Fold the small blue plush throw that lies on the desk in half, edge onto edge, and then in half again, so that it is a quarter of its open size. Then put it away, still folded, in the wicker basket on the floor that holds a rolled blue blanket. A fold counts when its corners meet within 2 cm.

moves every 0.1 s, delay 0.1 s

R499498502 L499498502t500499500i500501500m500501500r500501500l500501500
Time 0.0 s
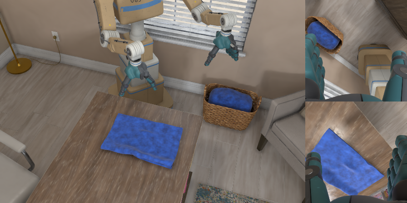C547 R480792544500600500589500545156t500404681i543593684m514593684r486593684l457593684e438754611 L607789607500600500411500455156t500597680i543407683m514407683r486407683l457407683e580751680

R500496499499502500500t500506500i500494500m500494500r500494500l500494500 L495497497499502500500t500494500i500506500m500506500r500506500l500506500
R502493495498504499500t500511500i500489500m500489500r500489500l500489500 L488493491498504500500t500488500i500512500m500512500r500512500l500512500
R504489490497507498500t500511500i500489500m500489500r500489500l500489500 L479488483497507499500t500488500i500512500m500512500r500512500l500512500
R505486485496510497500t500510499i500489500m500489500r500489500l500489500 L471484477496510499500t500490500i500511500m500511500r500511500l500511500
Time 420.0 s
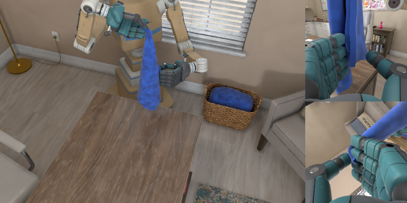C547 R489703557590543492468578553000t500477677i543500682m514500682r486500682l457500682e406747592 L514787568406497466466500594043t500536680i543467683m514467683r486467683l457467683e560814668

L505500499
Lt500496500i500505500m500505500r500505500l500505500
L500498502500500500500t500496500i500505500m500505500r500505500l500505500
Lt500496500i500505500m500505500r500505500l500505500
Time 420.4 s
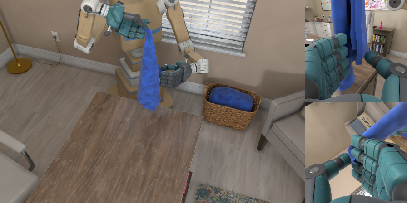C547 R489703557590543492468578553000t500477677i543500682m514500682r486500682l457500682e406747592 L516788567406497466466500594034t500532680i543473683m514473683r486473683l457473683e560813668

Lt500496500i500505500m500505500r500505500l500505500
Lt500496500i500505500m500505500r500505500l500505500
Lt500496500i500505500m500505500r500505500l500505500
Lt500496500i500505500m500505500r500505500l500505500
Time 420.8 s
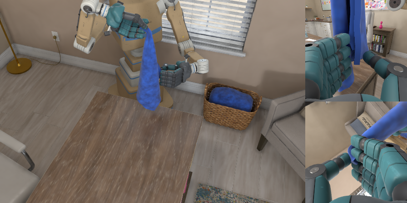C547 R489703557590543492468578553000t500477677i543500682m514500682r486500682l457500682e406747592 L516788567406497466466500594024t500528680i543478683m514478683r486478683l457478683e560813668

Lt500496500i500505500m500505500r500505500l500505500
Lt500496500i500505500m500505500r500505500l500505500
Lt500496500i500505500m500505500r500505500l500505500
Lt500496500i500505500m500505500r500505500l500505500
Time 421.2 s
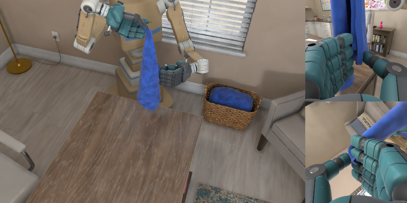C547 R489703557590543492468578553000t500477677i543500682m514500682r486500682l457500682e406747592 L516788567406497466466500594014t500524680i543484683m514484683r486484683l457484683e560813668

Lt500496500i500505500m500505500r500505500l500505500
Li500505500m500505500r500505500l500505500
Lt500496500i500505500m500505500r500505500l500505500
Li500505500m500505500r500505500l500505500
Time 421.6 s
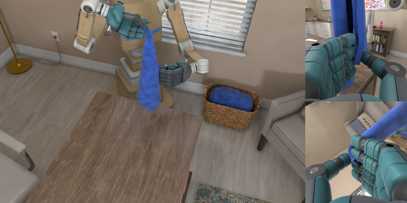C547 R489703557590543492468578553000t500477677i543500682m514500682r486500682l457500682e406747592 L516788567406497466466500594005t500521680i543490683m514490683r486490683l457490683e560813668

Lt500496500i500505500m500505500r500505500l500505500
Lt500496500i500505500m500505500r500505500l500505500
hold
Lt500495498i500503499m500503499r500503499l500503499
Lt500485494i500507497m500507497r500507497l500507497
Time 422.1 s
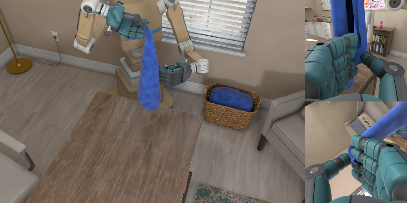C547 R489703557590543492468578553000t500477677i543500682m514500682r486500682l457500682e406747592 L516788567406497466466500594000t500520681i543494684m514494684r486494684l457494684e560813668

Lt500476489i500511495m500511495r500511495l500511495
Lt500474488i500511495m500511495r500511495l500511495
Lm500511495r500511495
hold
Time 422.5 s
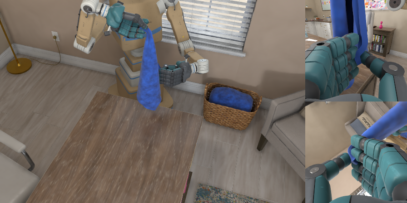C547 R489703557590543492468578553000t500477677i543500682m514500682r486500682l457500682e406747592 L516788567406497466466500594000t500518680i543496684m514496684r486496684l457496684e560813668

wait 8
R498501503502501499500 L506493500496498498500
R495505504505503498500 L512488497493495496500
R492507505507504497500 L518484495490493494500
R490509505509505497500 L520482493487492493500
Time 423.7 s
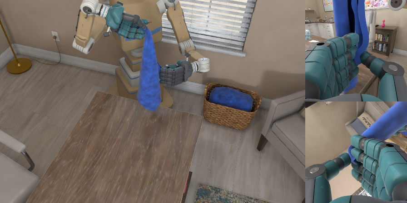C547 R488705558591541492471576558000t500477677i543500682m514500682r486500682l457500682e400750593 L519785565408498462462508592000t500518680i543496684m514496684r486496684l457496684e563812668

R488510505511506496500 L523479492485490492500
R488510506511506496500 L524479492485490491500
R488511506511506496500 L524479492485490491500
R489511506511506496500 L524478491485490491500
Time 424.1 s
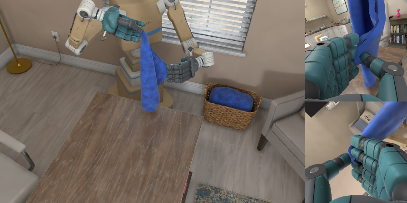C547 R483710560592538489481567572000t500477677i543500682m514500682r486500682l457500682e387753598 L530777561414500449452533581000t500518680i543496684m514495684r486496684l457496684e569809669

R490512505511506496500 L524477491485490491500
R491513506511506496500 L523475492485490490500
R492514506511505496500 L522474492486491489500
R493514506511505496500 L521472493486492489500
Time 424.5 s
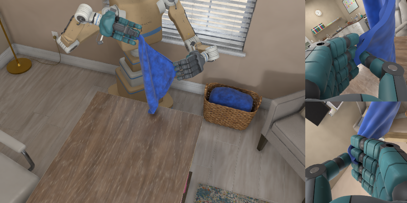C547 R479716561593534486492555583000t500477677i543499682m514500682r486499682l457499682e373754607 L540768556422499438449557564000t500518680i543496684m514495684r486496684l457496684e574805669

R495515505510506496500 L520471493487492488500
R496516505510506497500 L519471494488492487500
R497516506510505497500 L518469495488493487500
R497517507510505496500 L518470494488493487500
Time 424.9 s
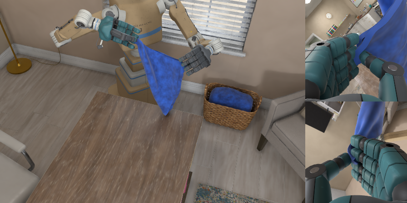C547 R477723562594531483503541591000t500477677i543499682m514499682r486499682l457499682e362751617 L548756552429501430456577545000t500518680i543496684m514495684r486496684l457496684e579797667

R496517507510505496500 L518469494488493487500
R495516508509504496500 L517469495489494487500
R495514508509504497500 L517472496490494488500
R496513507508503498500 L515475496491494489500
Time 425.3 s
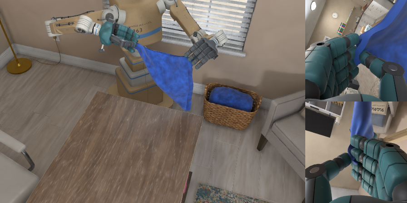C547 R476731564594527481512526596000t500478677i543499682m514499682r486499682l457499682e355738630 L556743548436501423469591527000t500518680i543496684m514495684r486496684l457496684e583789665

R497510507506502498500e499475516 L512480497492495492500
R497507505505502498500e502477512 L508485498494497494500
R497503505 L505492500497498497500
hold
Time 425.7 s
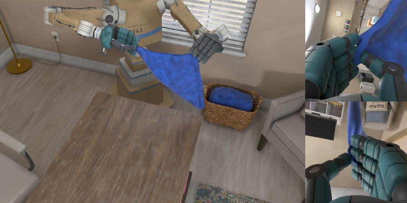C547 R477735564594526480516516597000t500478677i543499682m514499682r486499682l457499682e355729635 L561736546440500420479597516000t500518680i543496684m514495684r486496684l457496684e584785664

R496499506500501501500 L500498502
hold
hold
hold
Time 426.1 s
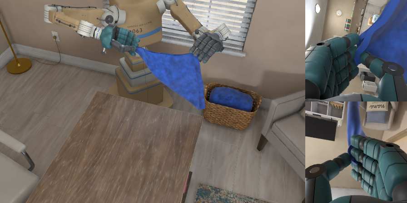C547 R477735564594527479517517597000t500478677i543499682m514499682r486499682l457499682e355728636 L561736546441500419479597516000t500518680i543496684m514495684r486496684l457496684e584785664

hold
hold
hold
hold
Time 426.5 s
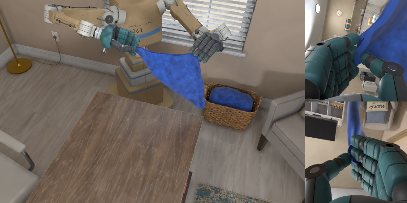C547 R477735564594527479517517597000t500478677i543499682m514499682r486499682l457499682e355728636 L561736546441500419479597516000t500518680i543496684m514495684r486496684l457496684e584785664

hold
hold
hold
hold
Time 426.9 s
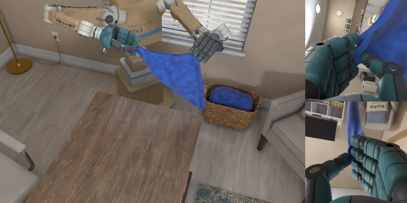C547 R477735564594527479517517597000t500478677i543499682m514499682r486499682l457499682e355728636 L561736546441500419479596516000t500518680i543496684m514495684r486496684l457496684e584785664

hold
hold
hold
hold
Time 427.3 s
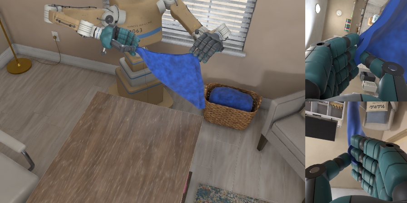C547 R477735564594527479517517597000t500478677i543499682m514499682r486499682l457499682e355728636 L561736546441500419479596516000t500518680i543496684m514495684r486496684l457496684e584785664

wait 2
L502498502
L503498502t500480491i500508496m500508496r500508496l500508496
L505498501t500485494i500506497m500506497r500506497l500506497
L507498501t500488495i500505497m500505497r500505497l500505497
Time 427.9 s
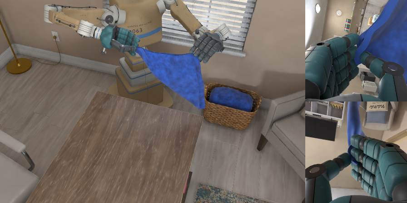C547 R477735564594527479517517597000t500478677i543499682m514499682r486499682l457499682e355728636 L562736546441500419479596516000t500518680i543495684m514495684r486495684l457495684e584784664

L508498501t500490497i500505498m500505498r500505498l500504498
L508498501t500491497i500504498m500504498r500504498
L507498500t500493497l500504498
L506498500t500493497
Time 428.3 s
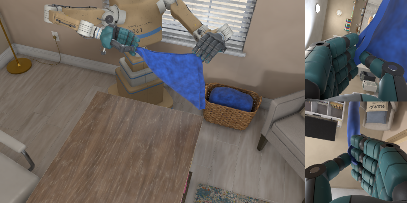C547 R477735564594527479517517597000t500478677i543499682m514499682r486499682l457499682e355728636 L565736545441500419479596516000t500518680i543495684m514494684r486494684l457495684e585782664

L504498501t500494498i500504498m500504498r500504498
Li500503499m500503499r500503499l500503499
hold
hold
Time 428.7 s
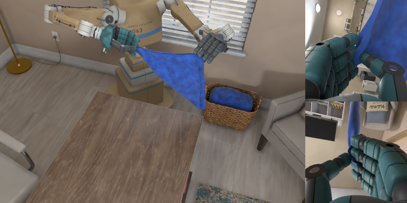C547 R477735564594527479517517597000t500478677i543499682m514499682r486499682l457499682e355728636 L566736545441500419479597516000t500519680i543494684m514494684r486494684l457494684e586782664

Lt500494499
hold
hold
hold
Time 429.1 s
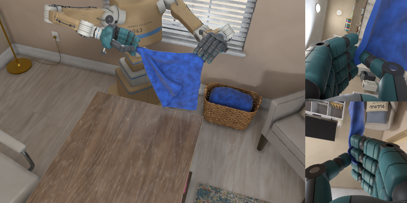C547 R477735564594527479517517597000t500478677i543499682m514499682r486499682l457499682e355728636 L566736545441500419479597516000t500519680i543494684m514494684r486494684l457494684e586782664

hold
hold
hold
hold
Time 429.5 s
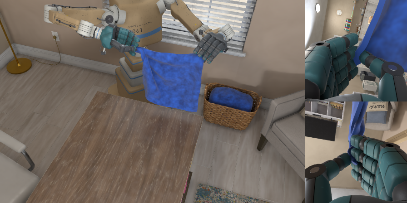C547 R477735564594527479517517597000t500478677i543499682m514499682r486499682l457499682e355728636 L566736545441500419479597516000t500518681i543494684m514494684r486494684l457494684e586782664

hold
Lt500495498
hold
hold
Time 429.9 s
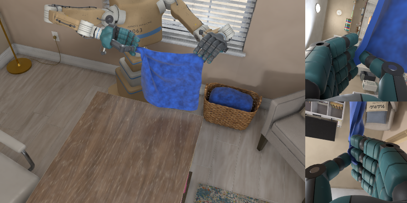C547 R477735564594527479517517597000t500478677i543499682m514499682r486499682l457499682e355728636 L566736545441500419479597516000t500518680i543494684m514494684r486494684l457494684e586782664

hold
hold
hold
hold
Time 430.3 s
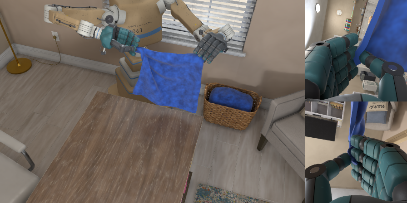C547 R477735564594527479517517597000t500478677i543499682m514499682r486499682l457499682e355728636 L566736545441500419479597516000t500518680i543494684m514494684r486494684l457494684e586782664

hold
hold
hold
hold
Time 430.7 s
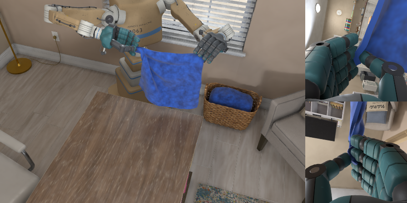C547 R477735564594527479517517597000t500478677i543499682m514499682r486499682l457499682e355728636 L566736545441500419479597516000t500518680i543494684m514494684r486494684l457494684e586782664

hold
hold
hold
hold
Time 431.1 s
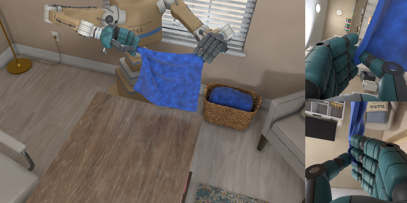C547 R477735564594527479517517597000t500478677i543499682m514499682r486499682l457499682e355728636 L566736545441500419479597516000t500518680i543494684m514494684r486494684l457494684e586782664

hold
hold
hold
hold
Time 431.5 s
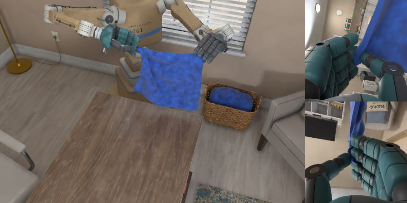C547 R477735564594527479517517597000t500478677i543499682m514499682r486499682l457499682e355728636 L566736545441500419479597516000t500518680i543494684m514494684r486494684l457494684e586782664

hold
hold
hold
hold
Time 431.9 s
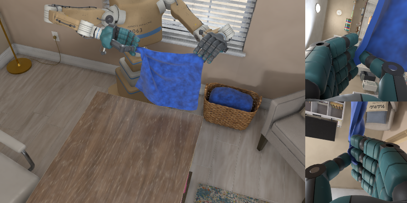C547 R477735564594527479517517597000t500478677i543499682m514499682r486499682l457499682e355728636 L566736545441500419479597516000t500518680i543494684m514494684r486494684l457494684e586782664

hold
hold
hold
hold
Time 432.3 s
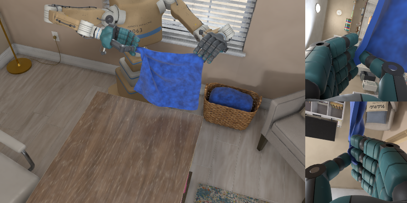C547 R477735564594527479517517597000t500478677i543499682m514499682r486499682l457499682e355728636 L566736545441500419479597516000t500518680i543494684m514494684r486494684l457494684e586782664

hold
hold
hold
hold
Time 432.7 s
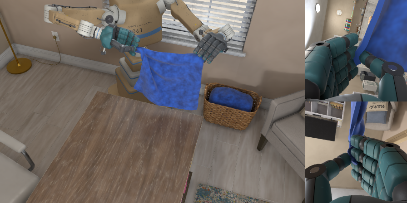C547 R477735564594527479517517597000t500478677i543499682m514499682r486499682l457499682e355728636 L566736545441500419479597516000t500518680i543494684m514494684r486494684l457494684e586782664

hold
hold
hold
hold
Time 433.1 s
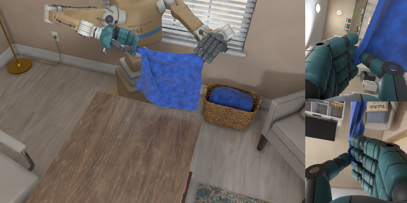C547 R477735564594527479517517597000t500478677i543499682m514499682r486499682l457499682e355728636 L566736545441500419479597516000t500518680i543494684m514494684r486494684l457494684e586782664

hold
hold
hold
hold
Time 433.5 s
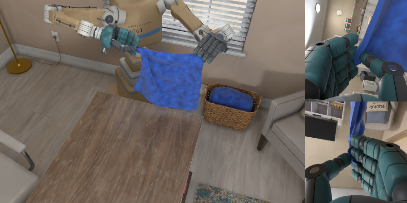C547 R477735564594527479517517597000t500478677i543499682m514499682r486499682l457499682e355728636 L566736545441500419479597516000t500518680i543494684m514494684r486494684l457494684e586782664

hold
hold
hold
hold
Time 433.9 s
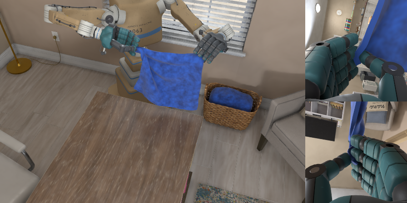C547 R477735564594527479517517597000t500478677i543499682m514499682r486499682l457499682e355728636 L566736545441500419479597516000t500518680i543494684m514494684r486494684l457494684e586782664

hold
hold
hold
hold
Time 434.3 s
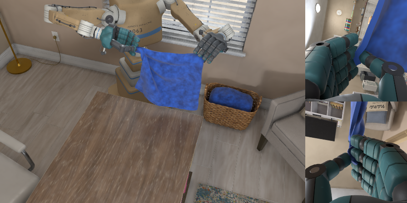C547 R477735564594527479517517597000t500478677i543499682m514499682r486499682l457499682e355728636 L566736545441500419479597516000t500518680i543494684m514494684r486494684l457494684e586782664

hold
hold
hold
hold
